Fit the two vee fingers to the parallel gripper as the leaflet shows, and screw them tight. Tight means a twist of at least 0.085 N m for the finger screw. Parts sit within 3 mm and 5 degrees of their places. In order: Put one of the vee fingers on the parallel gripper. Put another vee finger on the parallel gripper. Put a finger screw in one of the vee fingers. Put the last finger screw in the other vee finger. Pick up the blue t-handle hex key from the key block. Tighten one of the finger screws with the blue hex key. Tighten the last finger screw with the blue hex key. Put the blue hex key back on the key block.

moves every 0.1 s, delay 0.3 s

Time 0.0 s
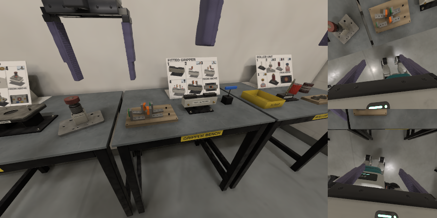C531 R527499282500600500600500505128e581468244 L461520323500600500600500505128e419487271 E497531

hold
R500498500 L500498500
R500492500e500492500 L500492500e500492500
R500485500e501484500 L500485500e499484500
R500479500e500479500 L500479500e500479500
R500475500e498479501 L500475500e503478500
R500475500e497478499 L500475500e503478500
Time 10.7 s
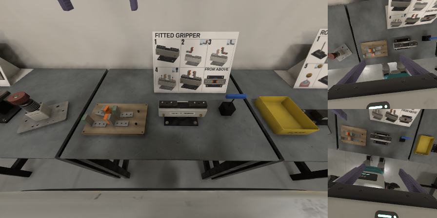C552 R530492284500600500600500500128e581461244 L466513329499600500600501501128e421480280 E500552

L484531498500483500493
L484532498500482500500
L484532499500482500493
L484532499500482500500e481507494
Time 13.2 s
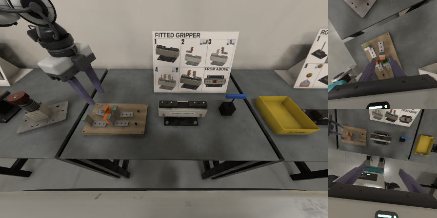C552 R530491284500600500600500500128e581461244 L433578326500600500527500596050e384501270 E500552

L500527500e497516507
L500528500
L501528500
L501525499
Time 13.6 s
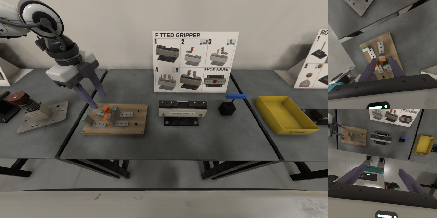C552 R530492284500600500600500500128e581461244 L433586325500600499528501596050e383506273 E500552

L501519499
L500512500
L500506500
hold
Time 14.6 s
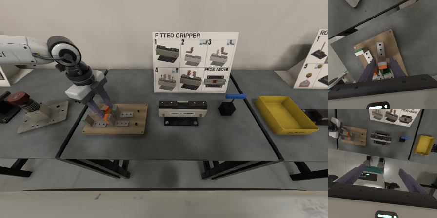C552 R530492284500600500600500500128e582461244 L434600325500600500528500596050e383511275 E500552

L500500500500500500471
hold
hold
hold
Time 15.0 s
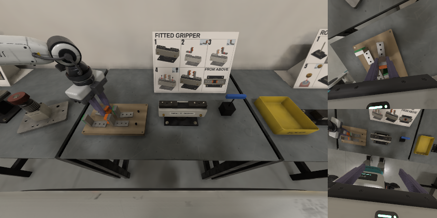C552 R530492284500600500600500500128e582461244 L434600325500600500528500596027e383511275 E500552

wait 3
L500495500
L500488500
L500480500
L500473500500500501500
L501468500
L502466500
L505468499
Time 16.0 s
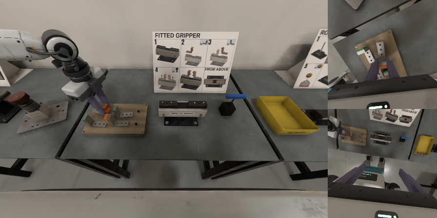C552 R530492284500600500600500500128e582461244 L434596325500600500528500596027e382510274 E500552

L509472499499499500500
L518476500499497500500
L528480501500497500500e518484510
L532486501501496500500
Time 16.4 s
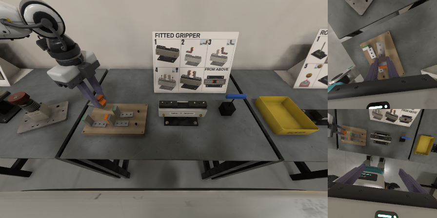C552 R530492284500600500600500500128e582461244 L435580325499600500527500596027e384504272 E500552

L532493501500496500500
L531498501500496500500
L531500501500496499500
L532500501500496499500
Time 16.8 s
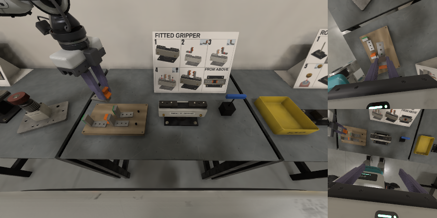C552 R530492284500600500600500500128e581461244 L447573325499600500522501598027e392499278 E500552

L532500501500497500500e524492512
L532501501501497500500
L533501502501496500500
L533500502500496499500
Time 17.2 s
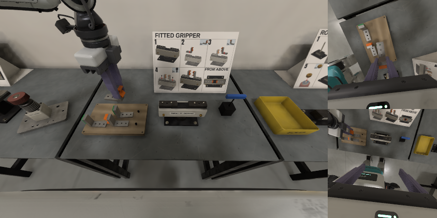C552 R530492284500600500600500500128e582461244 L461572325499600499516501599027e402496284 E500552

L534500501500496499500
L534501501500496500500
L535501502500496500500e531497508
L534501502500496499500
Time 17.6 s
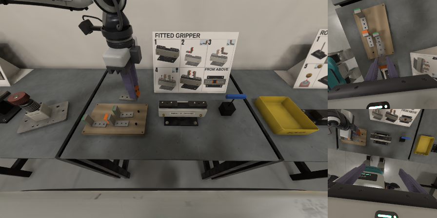C552 R530492284500600500600500500128e582461244 L475573326499600499511501599027e414495289 E500552

L531501502501497500500
L523502501501498500500
L516501501501498499500
L508500500500499499500
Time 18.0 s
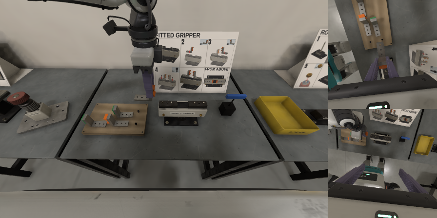C552 R530492284500600500600500500128e581461244 L489573327499600499505501600027e424494292 E500552

hold
hold
hold
hold
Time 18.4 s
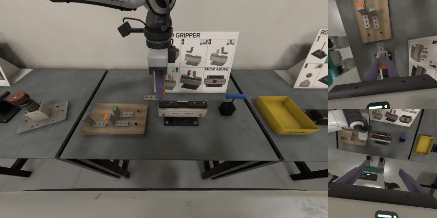C552 R530492284500600500600500500128e581461244 L496574327499600499503501600027e431495294 E500552

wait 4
L503500501
L507500501
L513500500
L517501500
L520502500501499500500
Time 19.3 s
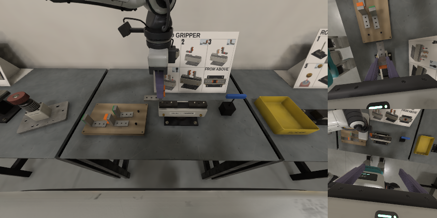C552 R530492284500600500600500500128e581461244 L497574327500600499503501600027e431495294 E500552

L521503500
L520505500
L517506500
L512505501
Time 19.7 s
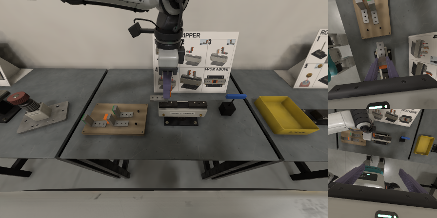C552 R530492284500600500600500500128e581461244 L503574327499600499502501600027e437496295 E500552

L508504500
L504502500
hold
hold
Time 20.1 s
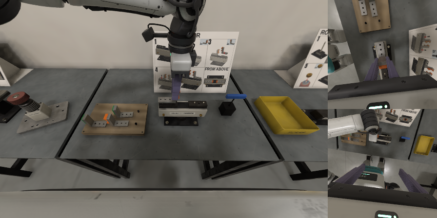C552 R530492284500600500600500500128e581461244 L511577327499600500502500600027e445498296 E500552

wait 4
L500500500
hold
hold
L500501499
L501502499
L501502499
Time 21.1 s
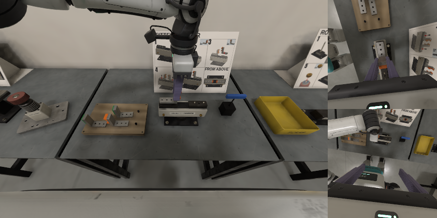C552 R530492284500600500600500500128e581461244 L512577327499600500502500600027e445498296 E500552

hold
hold
hold
hold
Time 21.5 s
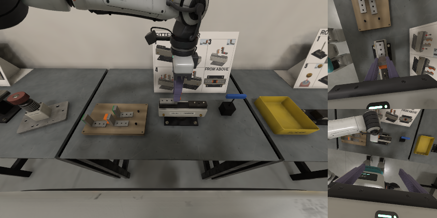C552 R530492284500600500600500500128e581461244 L512578327499600500502500600027e445498296 E500552

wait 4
L500501500
L500502500
L500502500
L500502500
L500502500
L500502500
L500502500e501498499
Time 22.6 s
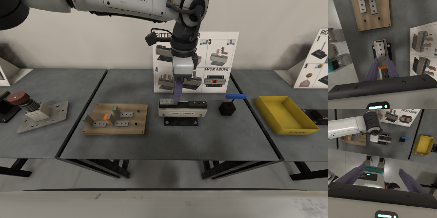C552 R530492284500600500600500500128e581461244 L512579327499600500502500600027e445499296 E500552

hold
L500501500
hold
hold
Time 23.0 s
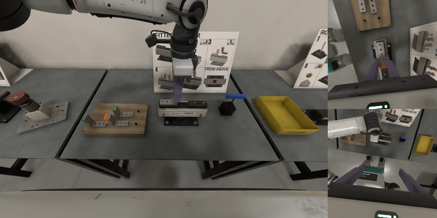C552 R530492284500600500600500500128e581461244 L512580327500600500502500600027e445498296 E500552

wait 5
L500501500500501500514
L500501500500501500508
L500501500500500500500
hold
hold
hold
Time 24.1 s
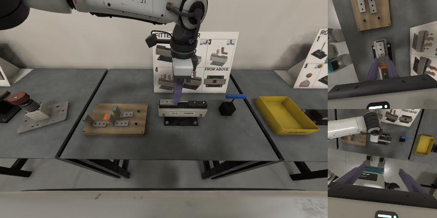C552 R530492284500600500600500500128e581461244 L512580327500600500503500600035e445499296 E500552

hold
hold
L500493500
L499485500
L498475500
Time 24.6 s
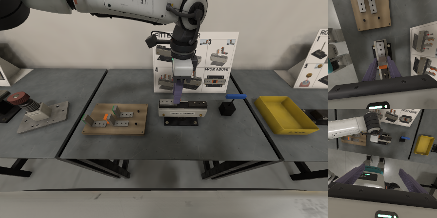C552 R530492284500600500600500500128e581461244 L512580327500600500502500600035e445499296 E500552

L495470500
L485475499
L474486499
L467496497
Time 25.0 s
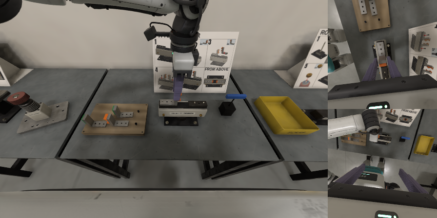C552 R530492284500600500600500500128e581461244 L511572327500600500502500600035e444495294 E500552

L463502494e464494494
L460505492499500500500
L458506491
L455508489
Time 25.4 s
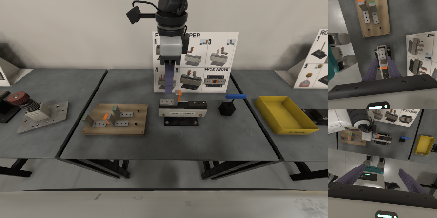C552 R530492284500600500600500500128e582461244 L500567326500600500502500600035e431492292 E500552

L455508488e459500484
L456509488
L459510489
L461512491
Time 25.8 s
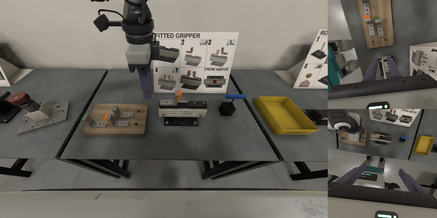C552 R530492284500600500600500500128e582461244 L483570322500600500502500600035e417492289 E500552

L463514493
L464518493e472510484
L466521493
L468522493
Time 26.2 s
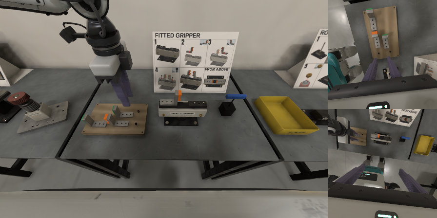C552 R530492284500600500600500500128e582461244 L465574318500600500502500600035e400495281 E500552

L471521494
L479517496
L486511497
L493506498
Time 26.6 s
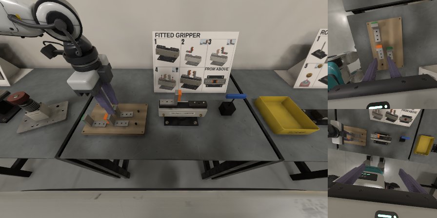C552 R530492284500600500600500500128e581461244 L450582315500600500502500600035e388500275 E500552

hold
hold
hold
hold
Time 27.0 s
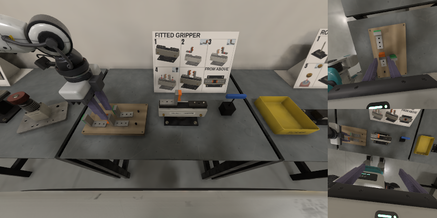C552 R530492284500600500600500500128e581461244 L443588313500600499502501600035e383504272 E500552

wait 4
L500502500
L500505500
L500510500500499500500
L500513500
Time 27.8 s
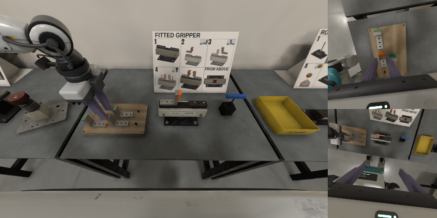C552 R530492284500600500600500500128e581461244 L443588313500600499502501600035e383504272 E500552

L500515500
L500516500
L500515500
L500513500
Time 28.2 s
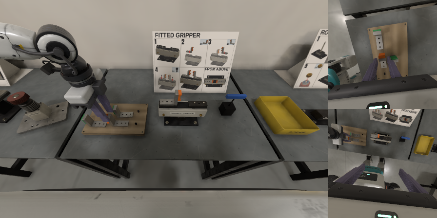C552 R530492284500600500600500500128e581461244 L443592313500600499501501600035e383505273 E500552

L500510500
L500506500e497509501
L500503500
hold
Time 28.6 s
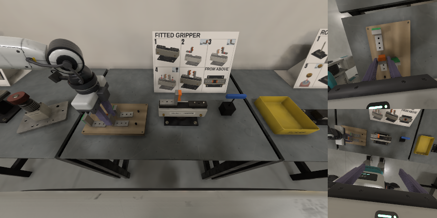C552 R530492284500600500600500500128e581461244 L443599313500600499501501600035e384508274 E500552

hold
hold
L500500500500500500465
hold
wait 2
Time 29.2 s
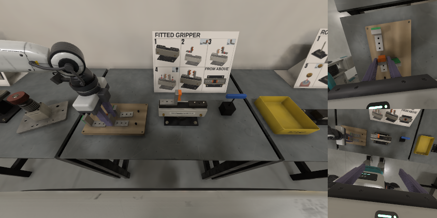C552 R530491284500600500600500500128e581461244 L443600313500600499501501600035e383510275 E500552

hold
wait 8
R504503502500502500494 L500494500
R509507504500505500488e511503504 L500487500
R515512507500509500500e520508509 L500477500501500500500
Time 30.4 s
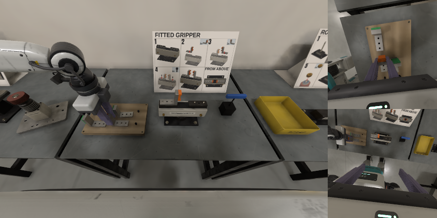C552 R530491284500600500600500500128e581461244 L443600313500600499501501600027e383510275 E500552

R520516509500512500482e525512513 L500468500
R524519511500514500500e527516514 L500462500
R525519512500515500495 L503460500
R525520513500515500500 L511465499
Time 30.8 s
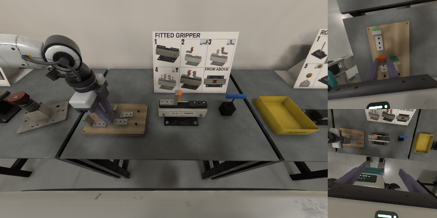C552 R534496287500600500599500490118e589464247 L443593313500600500501500600027e382507272 E500552

R525520513500515500494 L520472499
R526521513500515500500 L532480500
R526521513500516500494e522516505 L541487500e529482519
R526520513500516500500 L543493499
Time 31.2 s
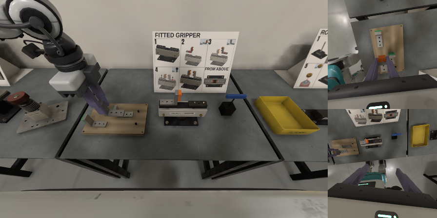C552 R545504292500600500595500468099e599470249 L446577313500600500501500600027e385501272 E500552

R526520513500515500494 L541497499
R525520512500515500500 L540500498
R525520511500515500494e518519504 L541500498e532492515
R526521512500515499500 L542500497500500499500
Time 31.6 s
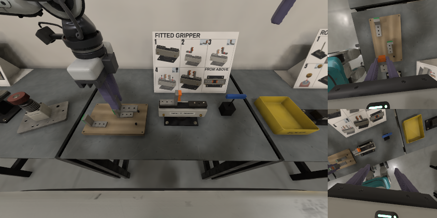C552 R556513298499600500584501446087e607477250 L463572312499600500501500600027e399495280 E500552

R527521513500515499495 L542499498
R526520512501515500500 L542500498
R526520512501516500494 L542500498e538496510
R526520513500516500500 L542500498
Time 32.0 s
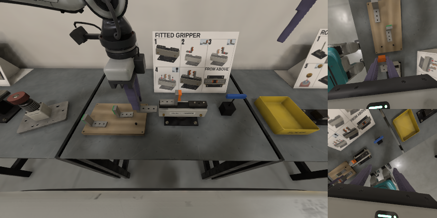C552 R566521303499600500572500430081e613482251 L479572312499600500501500600027e410492286 E500552

R526521513500515500494 L542499499
R526521513500515499500e512517502 L540499500
R526520512500515499494e512520504 L539499501
R525520512501515500500 L538500503
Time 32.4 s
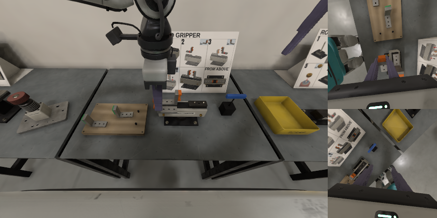C552 R578530308499600500553500415070e619488250 L497572311499600500501500600027e427491291 E500552

R525520513501515500494 L538500506
R525520513500516500500 L535501513
R525521513500515500494 L530502521
R524520512500514499500 L518505528
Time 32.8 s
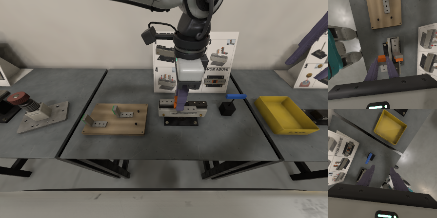C552 R589539314500600500532500405058e624496251 L515572311500600500501500600027e443492293 E500552

R521517510500513499494 L508507531
R515512507500510500500 L501509524
R511508505501507500500 L500509514
R506504502 L500506506
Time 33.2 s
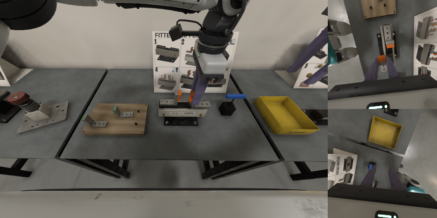C552 R601549320500600500507500400040e626502252 L527573321500600499501501600027e459501294 E500552

hold
hold
hold
hold
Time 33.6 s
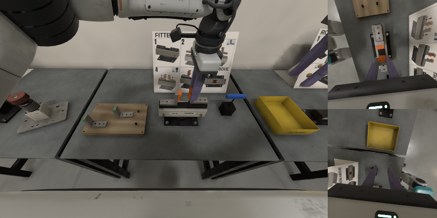C552 R605552322500600500499500400040e627503252 L528577327500600500501500600027e460503295 E500552

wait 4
L500501500
L500502500500501500500
L500503500
L500503500
L500503499
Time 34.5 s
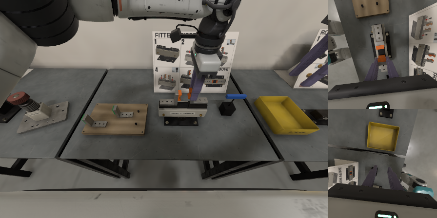C552 R605552322500600501499501400040e627503252 L528577327500600500501500600027e460503295 E500552

L500503499
L500503500
L500503500
L500503500
